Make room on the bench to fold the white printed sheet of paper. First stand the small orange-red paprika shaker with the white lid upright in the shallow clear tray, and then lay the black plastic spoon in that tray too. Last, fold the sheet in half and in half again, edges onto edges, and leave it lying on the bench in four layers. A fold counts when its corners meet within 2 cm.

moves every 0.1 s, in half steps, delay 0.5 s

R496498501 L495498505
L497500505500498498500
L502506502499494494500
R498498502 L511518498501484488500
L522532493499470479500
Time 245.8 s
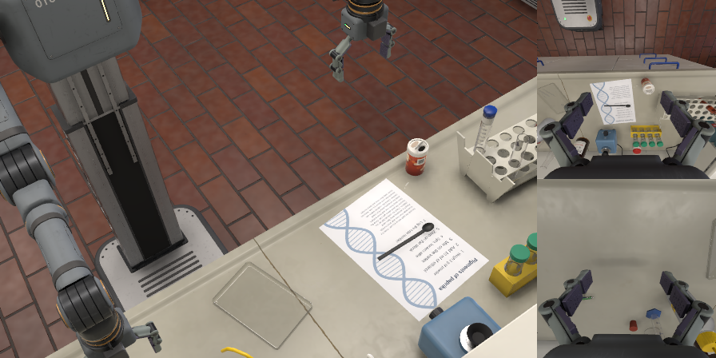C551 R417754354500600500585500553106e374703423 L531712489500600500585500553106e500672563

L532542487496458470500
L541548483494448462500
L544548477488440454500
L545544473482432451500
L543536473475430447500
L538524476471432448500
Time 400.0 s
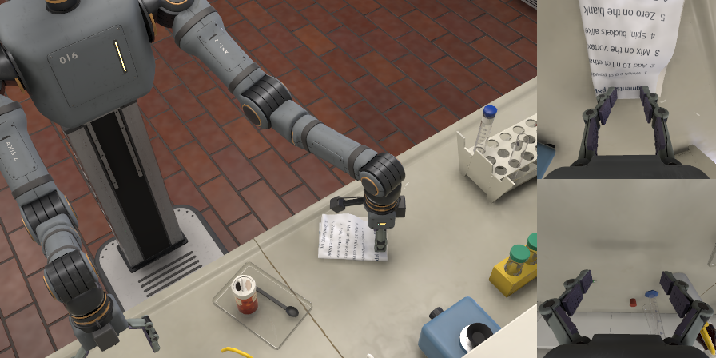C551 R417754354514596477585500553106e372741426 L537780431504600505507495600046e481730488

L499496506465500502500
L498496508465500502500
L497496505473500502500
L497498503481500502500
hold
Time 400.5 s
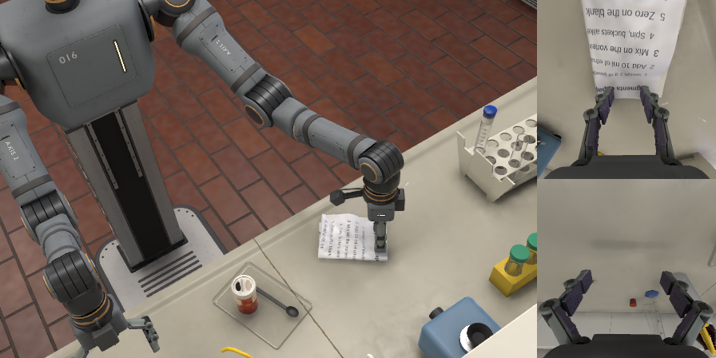C551 R417754354514596477585500553106e372741426 L537780431503600492507507599047e481736494

hold
hold
hold
L498502498500500500508
L497502493500500500517
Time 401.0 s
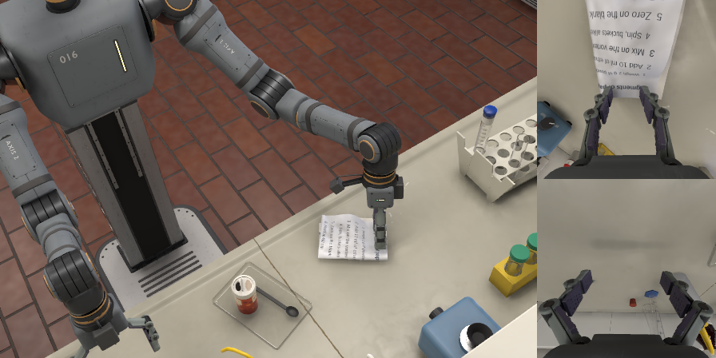C551 R417754354514596477585500553106e372741426 L537778432502596473507527596047e483742507

L496502489
L497502487
L498504489508500500500
L497506493518500500500
L497508495525500497500
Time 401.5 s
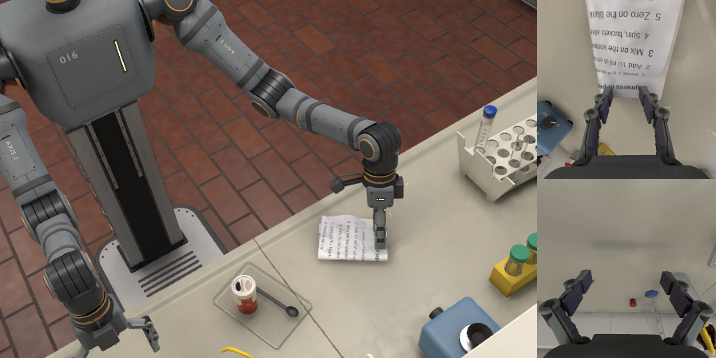C551 R417754354514596477585500553106e372741426 L537778432502596473507527596047e483742507

L497508495527500498500
L497508497527500498500
L497508497525500497497
L498508500521500497496
L498506500517500498508
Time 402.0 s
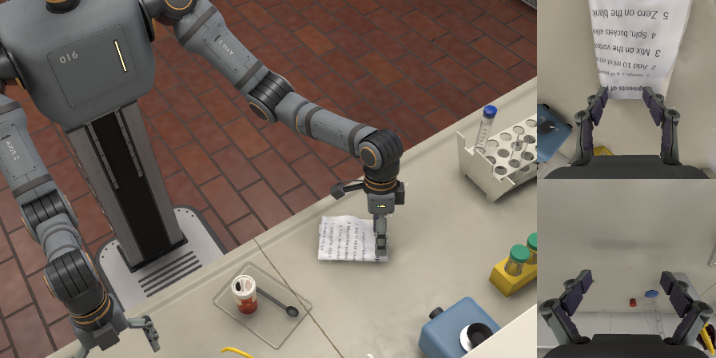C551 R417754354514596477585500553106e372741426 L537779430502598479507521597064e482740502

L498506502513500499490
L498506502506500499505
L499504504498500500500
L499502506490500500500
L500500508482500500507
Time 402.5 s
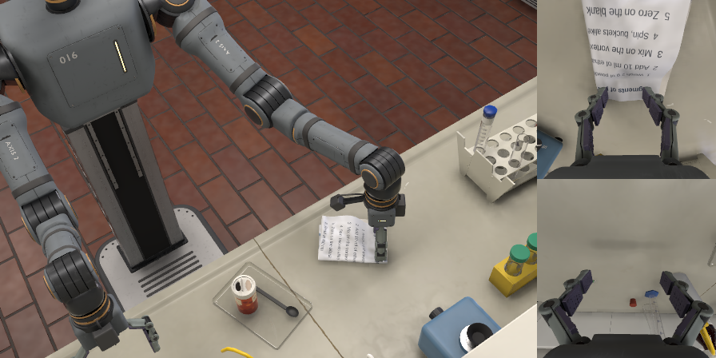C551 R417754354514596477585500553106e372741426 L537781429503600497507503600062e481733492

L499494506475500501497
L499490506469500501500
L499488506467500503500
L499490506469500503500
L499492506475500503500
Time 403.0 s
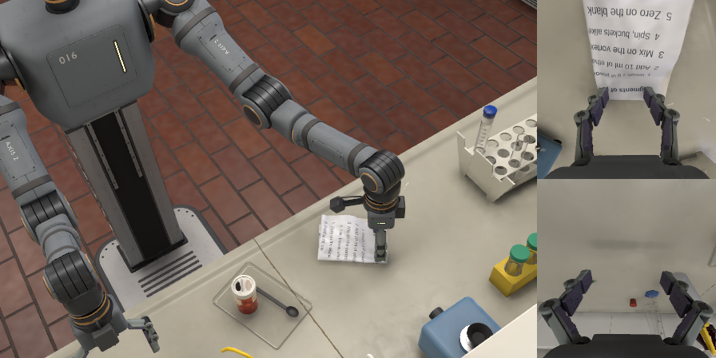C551 R417754353514596477585500553106e372741426 L537781429503600497507502600066e481732490

hold
L498496502491500502500
L498498502496500501500
hold
hold
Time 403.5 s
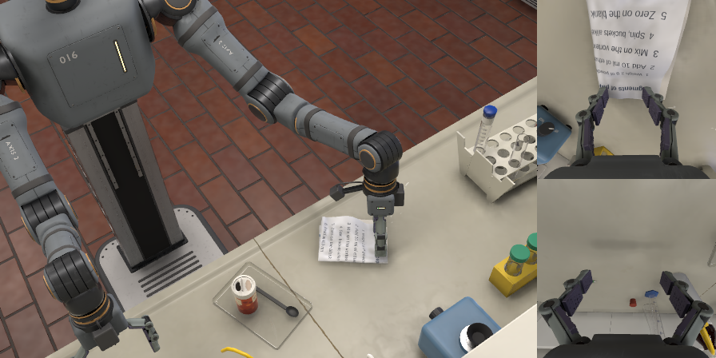C551 R417754354514596477585500553106e372741426 L537779430502597477507523597062e482740501

hold
L498498502498498491500
L496496501496494481500
L495496503492492472500
L493496503491490469500
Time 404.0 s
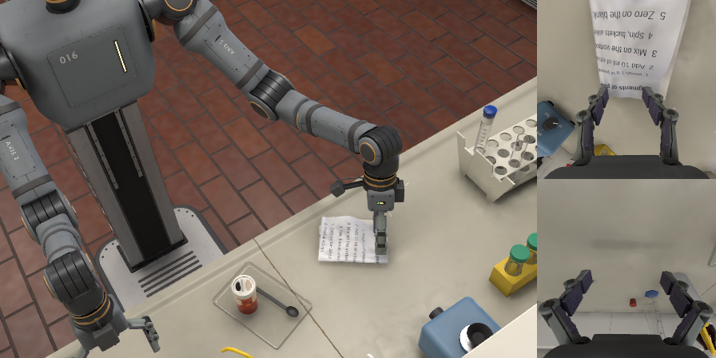C551 R417754354514596477585500553106e372741426 L537779430502596472507528596062e483742505

L493496503493498470500
L491496502496508474500
L489498502496524483500
L485498501498536491500
L485498503498544498500
L485498503500546500500
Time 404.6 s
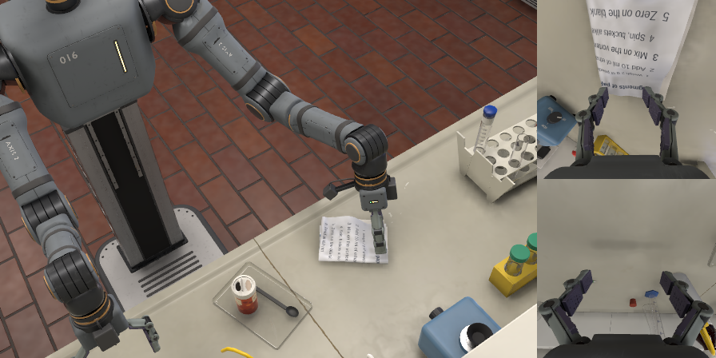C551 R417754354514596477585500553106e372741426 L537778430515594469507530595062e479747509

L485498503500548500500
L487500505500546500500
L489498504498536500500
L491498504498524500500
hold
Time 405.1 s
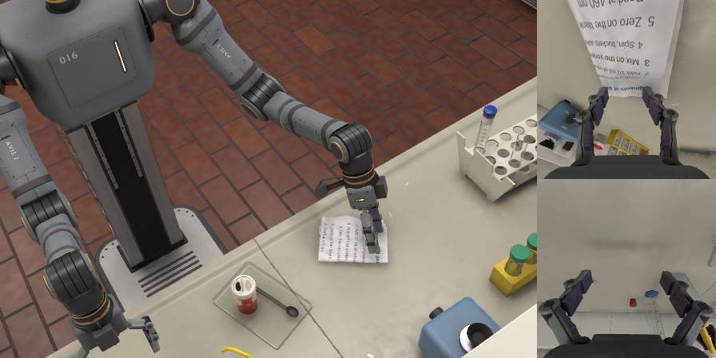C551 R417754354514596477585500553106e372741426 L535778430520591464526531592062e477750514

hold
hold
hold
L495500503500512500500
L494500507500524500493
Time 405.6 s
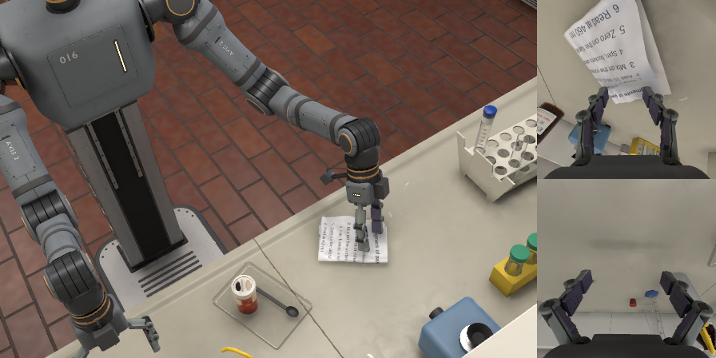C551 R417754354514596477585500553106e372741426 L533778431509591459552531580062e480749517

L493500511500536500500
L493500513500542502486
L495498515500546502500
L495498515500548500490
L497500514500548500500
L497500514500548500490
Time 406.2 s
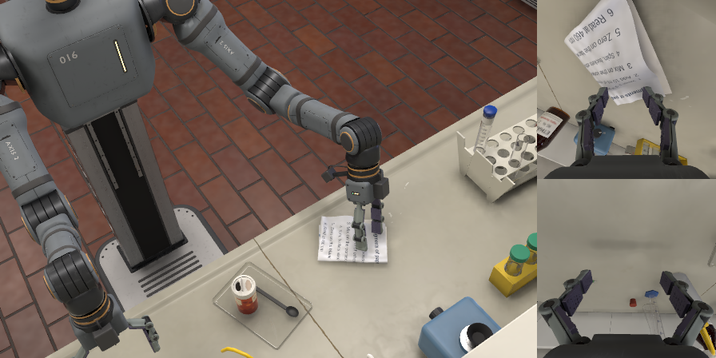C551 R417754354514596477585500553106e372741426 L532778431506591459558531576062e481749517

L499500512500548500496
L499500512500548500494
L500500510500546500500
L500500510500546500490
L500500508500546500500
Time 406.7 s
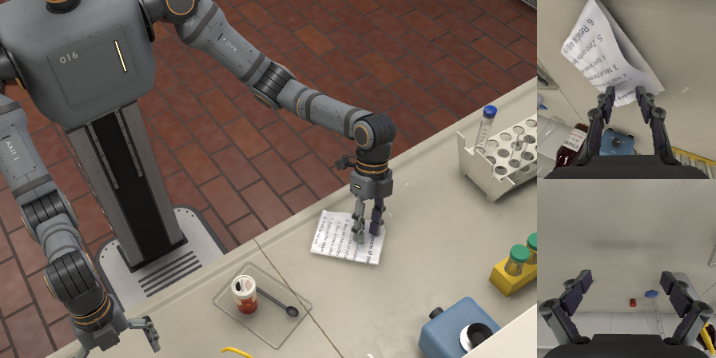C551 R417754354514596477585500553106e372741426 L531778434492591459579531553039e484746518

L500500508500548498495
L500500508500548498500
L500500508500546498500
L501500506500544500500
L499500506500538500500
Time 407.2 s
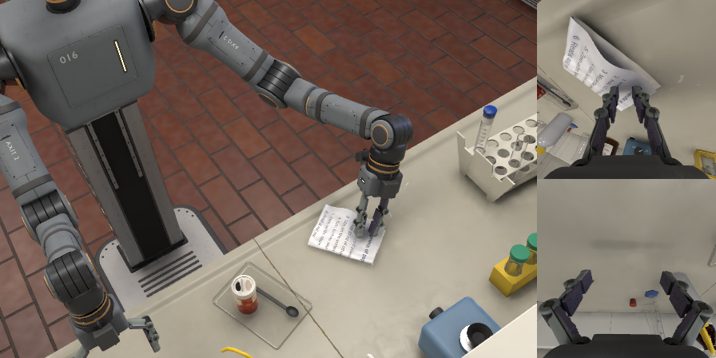C551 R417754354514596477585500553106e372741426 L532778436477591465593531520025e487740512

L497500505500528500500
L497498503500516498500
L497498503
hold
hold
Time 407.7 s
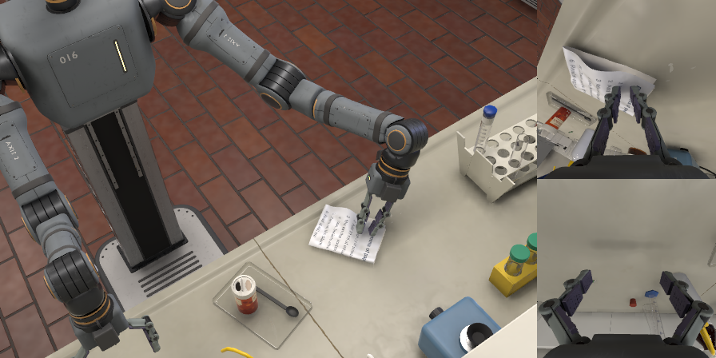C551 R417754354514596477585500553106e372741426 L532779437468591473595531490020e489735506

L500500500498498500490
L504502499498500502490
L504502501496502501490
L502500502496508501490
L497498503494516501500
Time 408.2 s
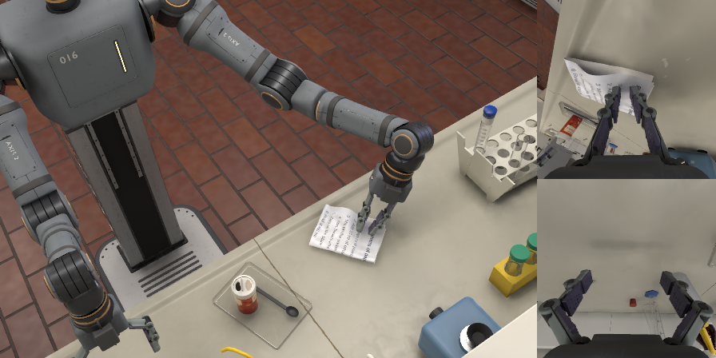C551 R417754354514596477585500553106e372741426 L532779438465591478593531478020e490732503

L497498505494524501505
L497498505494532499500
L495498505497534497500
L495498505499530496500
L495500503499524496500
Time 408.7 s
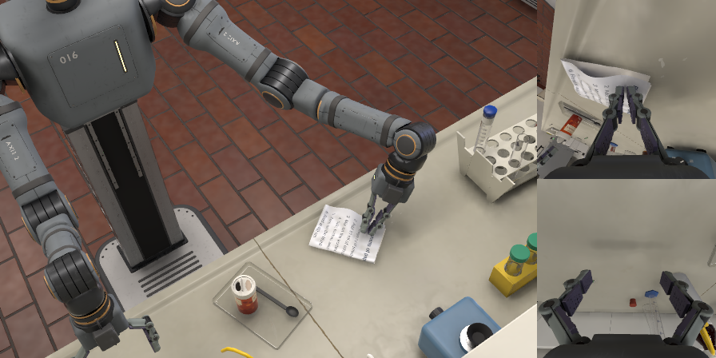C551 R417754354514596477585500553106e372741426 L533779438464590476592531476008e490731503

L495500503500516498500
L495500503500510500500
hold
hold
hold
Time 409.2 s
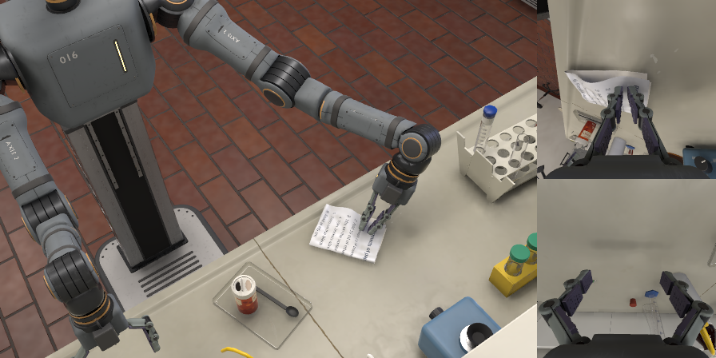C551 R417754354514596477585500553106e372741426 L533779438460590482585529455012e491726498

L493500503504502484503
L491502504505504470507
L487502505507504459500
L485504505508504457500
L485506503508504457500
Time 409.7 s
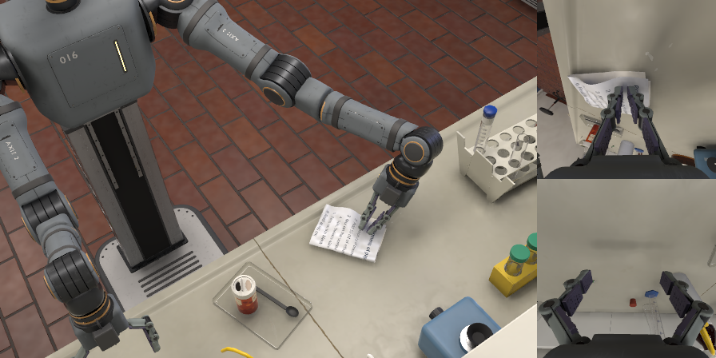C551 R417754354514596477585500553106e372741426 L533779438459590484582529450012e491724497

L489506502509502461500
L492506500509494471500
L494504499508486483500
L497504497506476493500
L497504495502466498500
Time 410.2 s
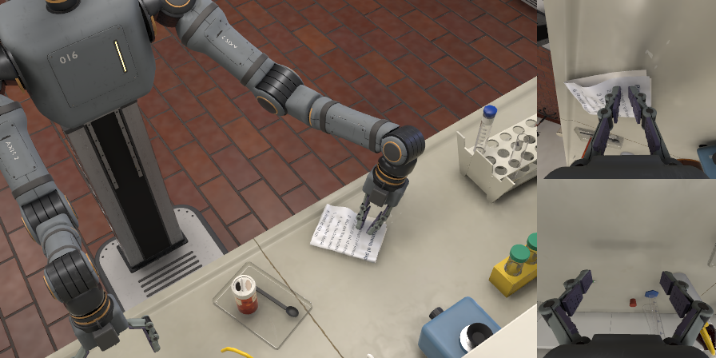C551 R417754354514596477585500553106e372741426 L532780439480597489585512449020e485738502

L499504496500458500500
L499504496500454500500
L499504494500452500500
L499504494498452500500
L499504494498454500500
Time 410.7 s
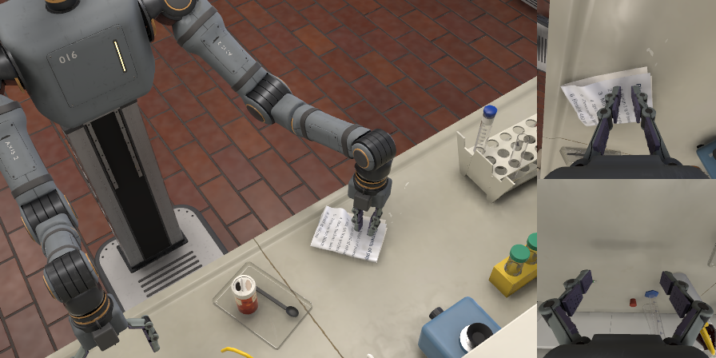C551 R417754354514596477585500553106e372741426 L531780438497600494590500455020e481742502

L501504496499460504500
L503502497501474515500
L502500498500486527507
L498500500
L491500502498498510514
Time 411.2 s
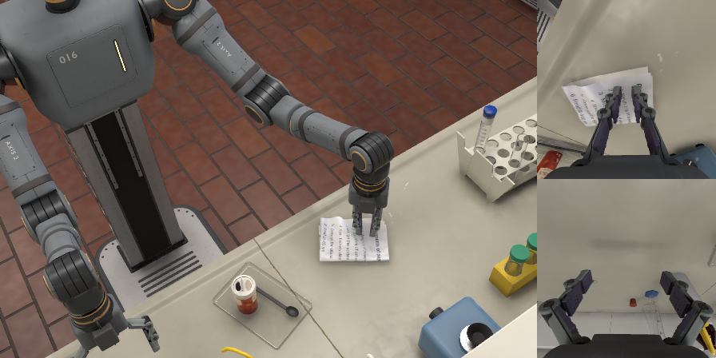C551 R417754354514596477585500553106e372741426 L531780437499600493599500483020e480742501

L487502501
L485500501499498496507
L485500501499498496500
L485500503501498496508
L487502501501500496500
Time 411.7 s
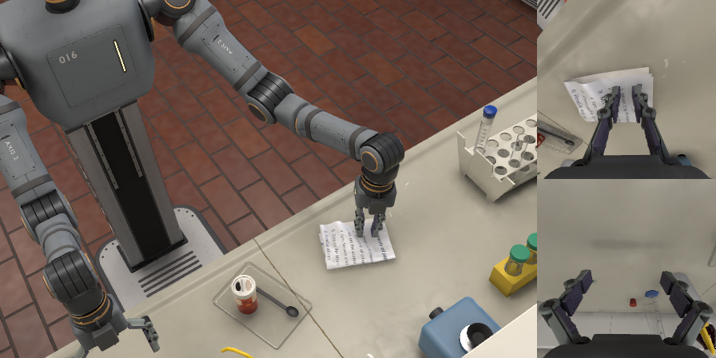C551 R417754354514596477585500553106e372741426 L532780436490599493599510501023e483738499

L487502501500500498509
L487502501498500498500
L485500501498500498508
L485500501
L487502501500500498500
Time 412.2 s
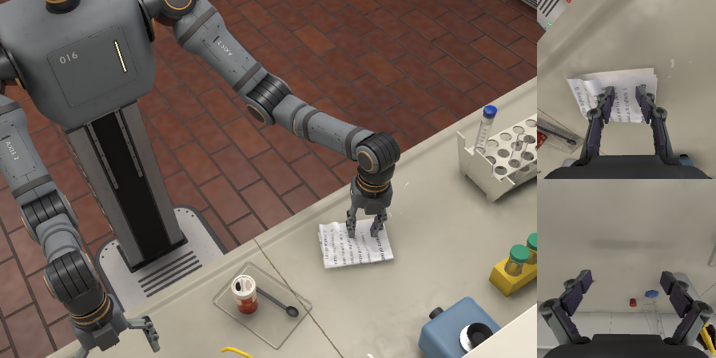C551 R417754354514596477585500553106e372741426 L529780436492599493600508502046e481741500

hold
hold
hold
hold
hold
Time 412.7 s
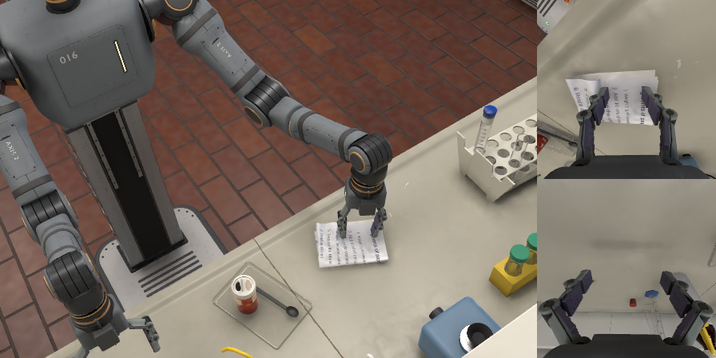C551 R417754354514596477585500553106e372741426 L527780436494600492600506501060e479743501

L498502502500500500505
L496502501
L493504503500500500509
L491502502
L489502502500500498505
L489502502
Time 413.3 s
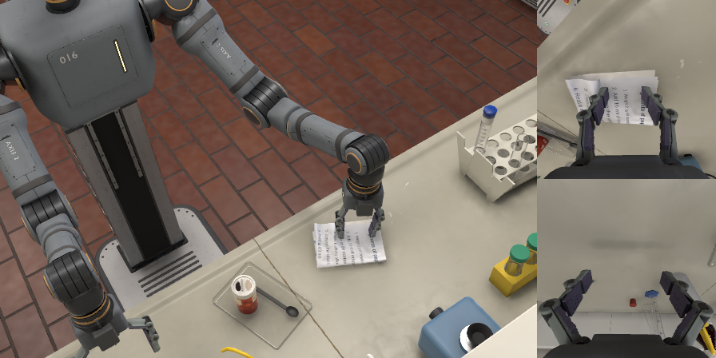C551 R417754354514596477585500553106e372741426 L526780436495600493600505501060e479743501

L490502500500500498505
L492502500
L492502500498500500505
L492502500
L491502502498500500504
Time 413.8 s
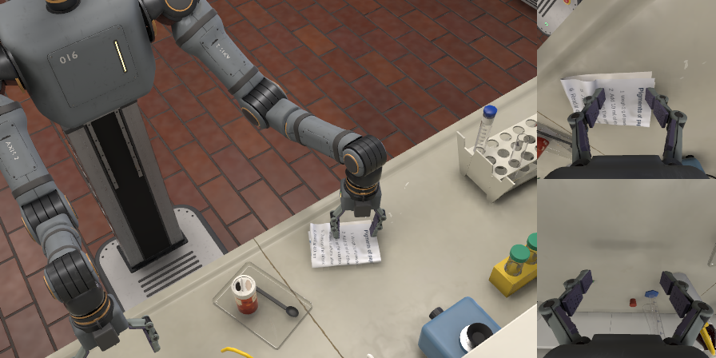C551 R417754354514596477585500553106e372741426 L525781436495600493600505501075e478744502

L492504500500500500500
L492502500500500500504
L492504500
L491502502
L493502503500500500500
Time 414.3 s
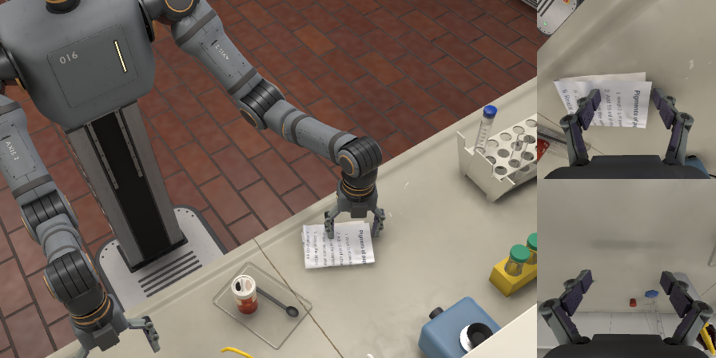C551 R417754354514596477585500553106e372741426 L524782436496600492600504501086e477745502

hold
hold
L498496502
L498490502
L498480502
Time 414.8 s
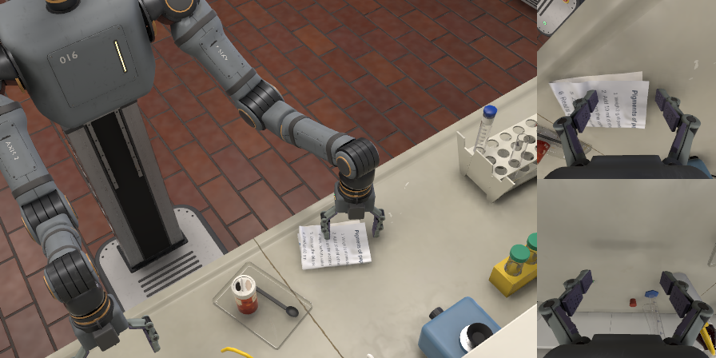C551 R417754354514596477585500553106e372741426 L523783436496600492600504501093e476746503

L498466502498500500510
L492456500492500498500
L484454498482498498500
L471458493466498496500
L459462491452496493500
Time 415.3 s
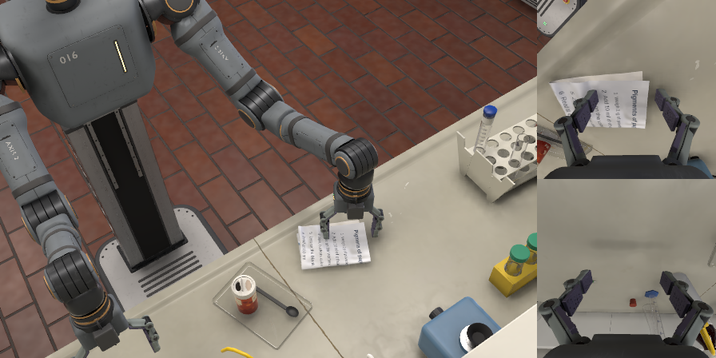C551 R417754354514596477585500553106e372741426 L522782436496600493600504501092e476747503

L459470491452498493500
L464478494462498496500
L479486495476500499500
L486494497487500501500
hold
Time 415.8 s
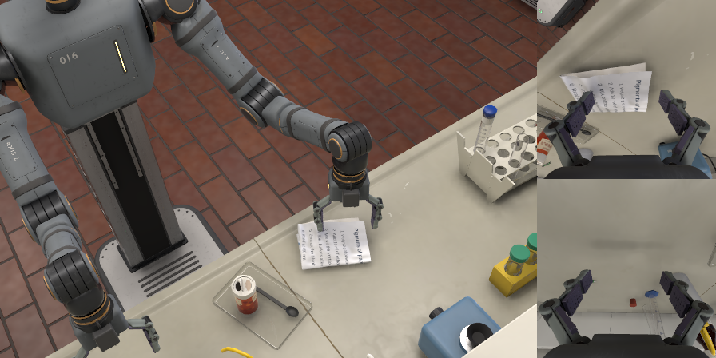C551 R417754353514596477585500553106e372741426 L520774435499598480600502502102e477748506

hold
hold
hold
L493498503492496498500
L487500501484490496500
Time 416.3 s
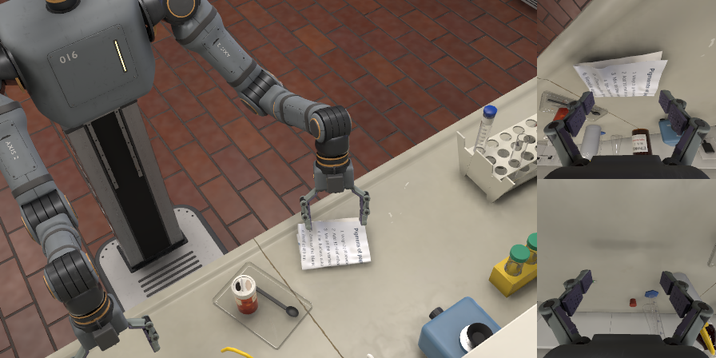C551 R417754354514596477585500553106e372741426 L514771434501591460600500503102e476753520

L479504501470482495500
L471508502461476493500
L467508503453472491500
L464508504450470493500
L469504503458476495500
L477502503470482495500
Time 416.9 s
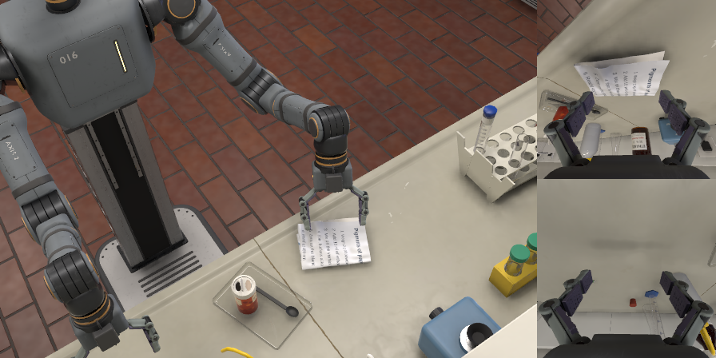C551 R417754354514596477585500553106e372741426 L514771434503590456600499505102e475754523

L485500501482490498500
hold
hold
hold
hold
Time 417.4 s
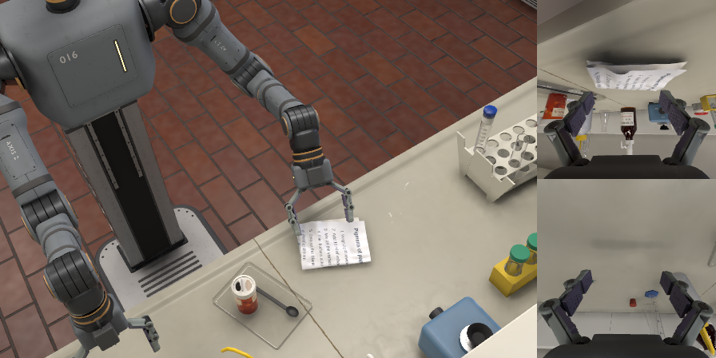C551 R417754354514596477585500553106e372741426 L507773434519571432597499526102e467758545

L497496495508504500460
L497494487520508502460
L496490474538512504460
L493488466554518508460
L490484461563520510460
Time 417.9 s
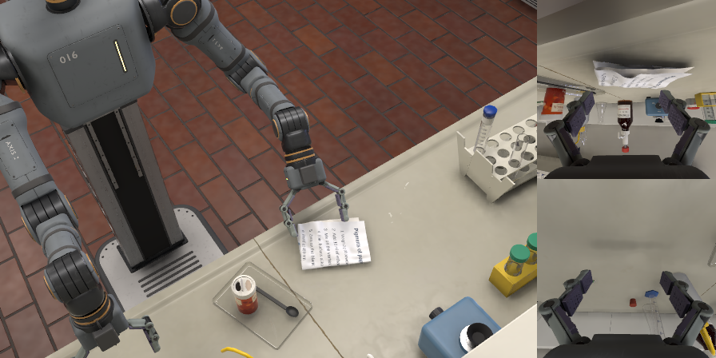C551 R417754354514596477585500553106e372741426 L506773434522567429596500529102e465759547

L489480459567524513466
L486480460565522513500
L488482462561522510500
L488494464550518507500
L491510467538514504500
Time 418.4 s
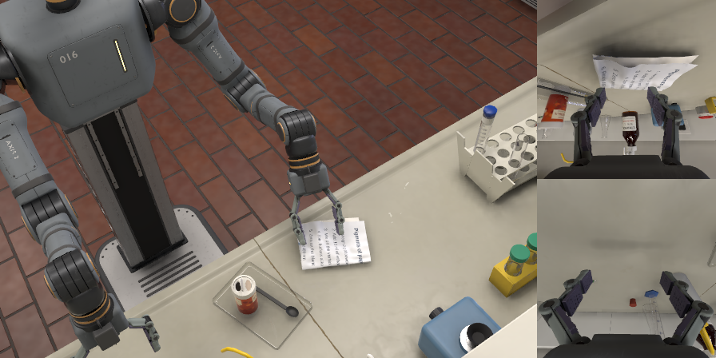C551 R417754354514596477585500553106e372741426 L506772429513584448598497520055e464760523

L494528474522508503500
L498540483
L500538492
L500530498
L500524502
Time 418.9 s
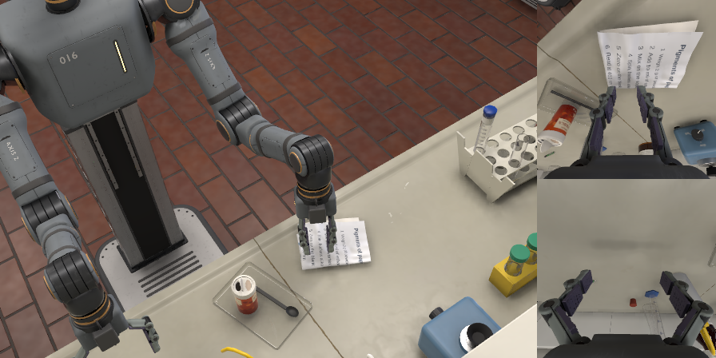C551 R417754353514596477585500553106e372741426 L504771420501599485600500505036e463748492

L497524503
L498520502
hold
L500500502
L500488502
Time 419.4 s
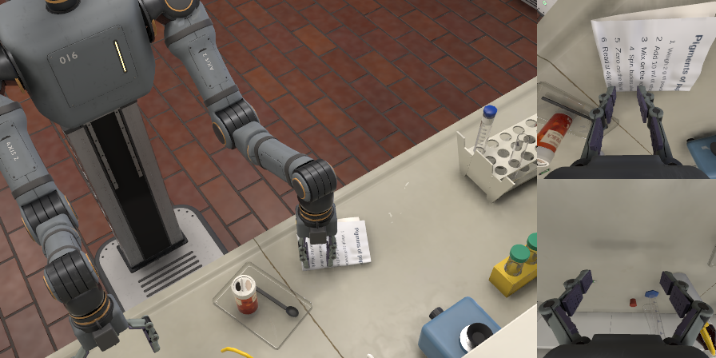C551 R417754354514596477585500553106e372741426 L504778418500599489600500503036e462747489

L500472502
L500454502500498500524
L500448510496498499500
L501454521490494500540
L505468534474490496540
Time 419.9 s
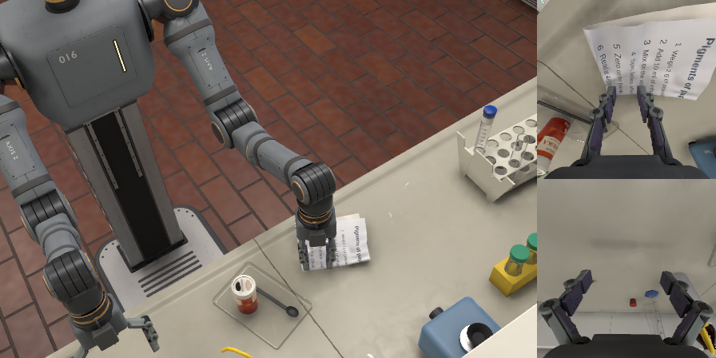C551 R417754354514596477585500553106e372741426 L504780418500599489600500503036e462747490

L507480543458484495540
L507494549444480492540
L505504548437478490534
L503512550431478488500
L502514548429478488500
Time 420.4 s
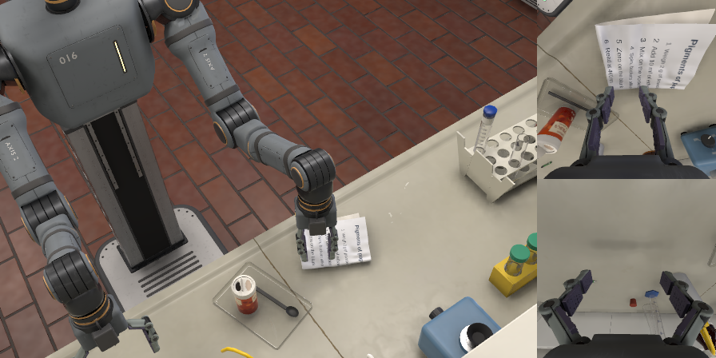C551 R417754353514596477585500553106e372741426 L504772419501599486600500505048e463747490

L499512541439482490500
L497506530452486493500
L496502518470492495500
hold
hold
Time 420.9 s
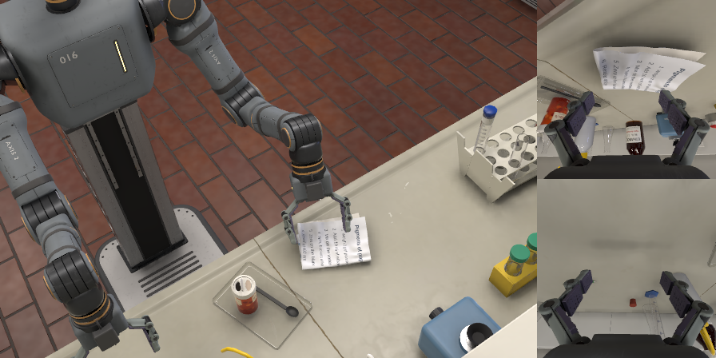C551 R417754354514596477585500553106e372741426 L506772429513584448598497521102e464759518

hold
hold
hold
L503498497508504502496
L507498487520506502500
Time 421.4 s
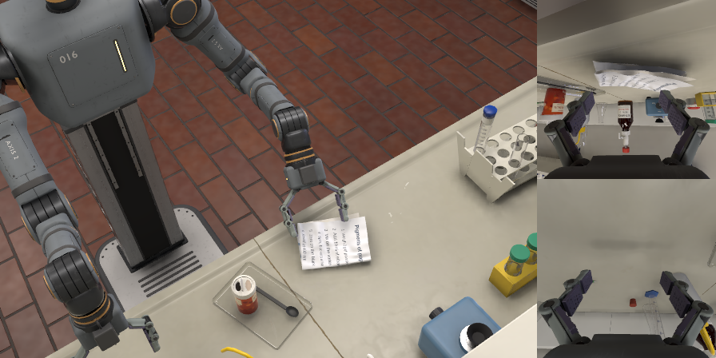C551 R417754354514596477585500553106e372741426 L506773434522567429596500529102e465759547

L514496472539514507500
L517496461556518508500
L517492453565522511500
L515490452567524511500
L514490454567524511500
L514494458565522511500
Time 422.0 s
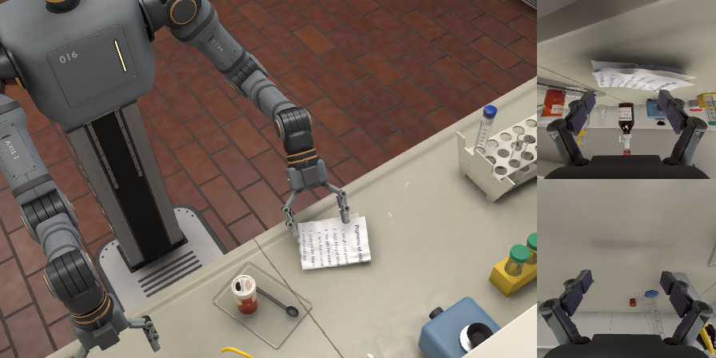C551 R417754354514596477585500553106e372741426 L507773433520571433596499527098e465759544

L510508463560516507500
L505524468552510506500
L501538478536506502500
L499544487523502499500
L500538498
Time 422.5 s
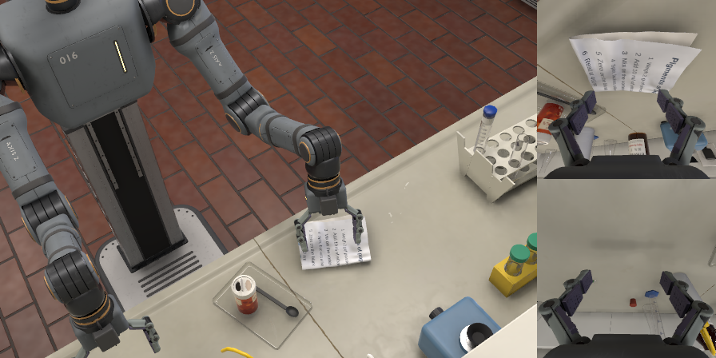C551 R417754353514596477585500553106e372741426 L512773422503596474600499508098e468750499

L500530502
L502524502
L500524502
L500518502
hold
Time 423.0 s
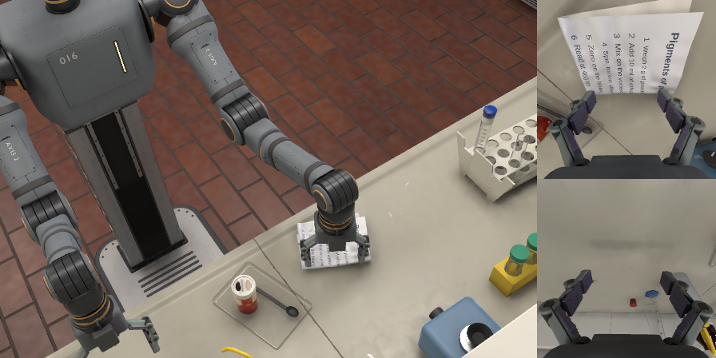C551 R417754353514596477585500553106e372741426 L512779417499600499600501503098e468738484

L499500504
L499488504
L500472502
L499456504498500500500
L500450508488498499500
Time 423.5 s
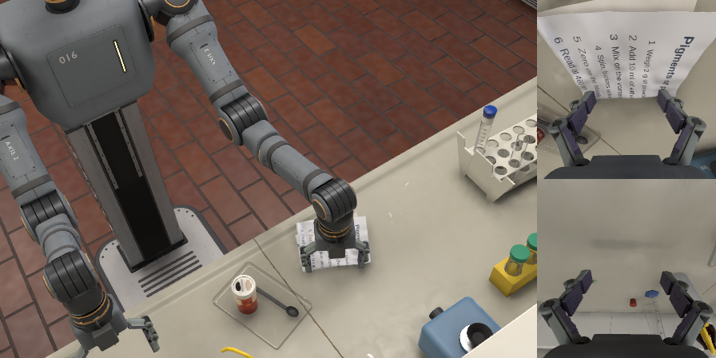C551 R417754354514596477585500553106e372741426 L512784417500600500600500503099e467738484

L498452518478496499504
L497458530462492497500
L493462539448492496500
L491474547434490493500
L486486552428490492500
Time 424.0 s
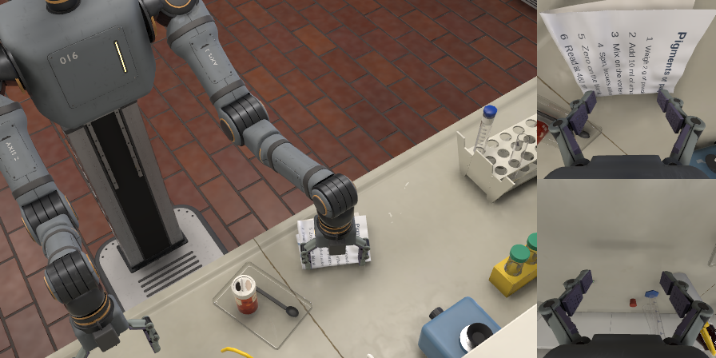C551 R417754353514596477585500553106e372741426 L513779417500600499600500503098e468738484

L482496551426488493500
L479498549430490494500
L481498541442492495500
L483498531456494496500
L488498518472498498500
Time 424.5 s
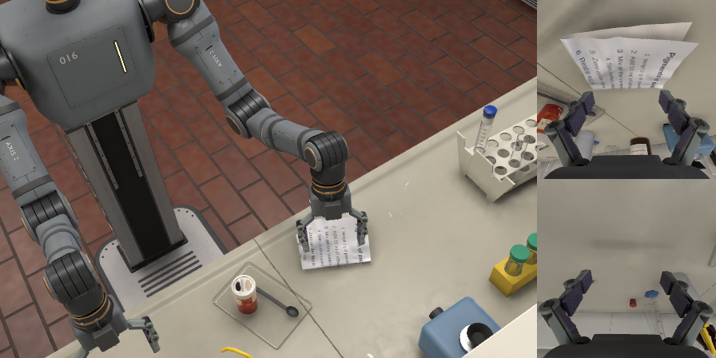C551 R417754353514596477585500553106e372741426 L512772423505594466600498510102e469750501

L494498509484500500500
L497498503
hold
hold
hold
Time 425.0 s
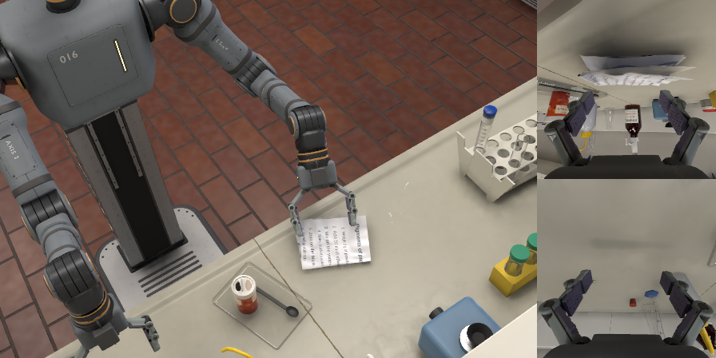C551 R417754354514596477585500553106e372741426 L509772432513571431599499517102e471757540

L496494501508490502483
L497488497517480508500
L495480493530466513500
L494476490541456519500
L492472490547450521500
L490470490548446523492
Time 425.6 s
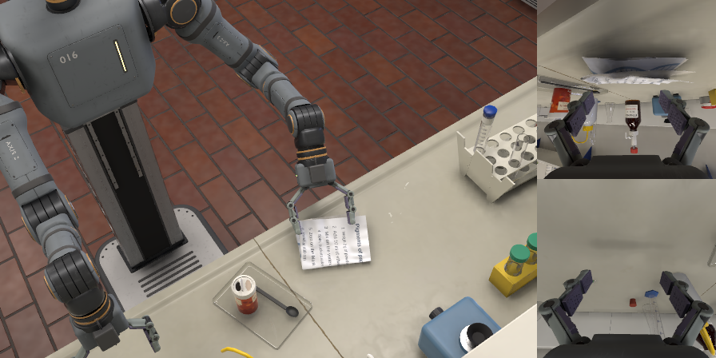C551 R417754354514596477585500553106e372741426 L509772433512568428599500517102e472755547

L494472490546444523500
L500476490540440523500
L514484491527436525500
L530494493515430524500
L543502493507426522500
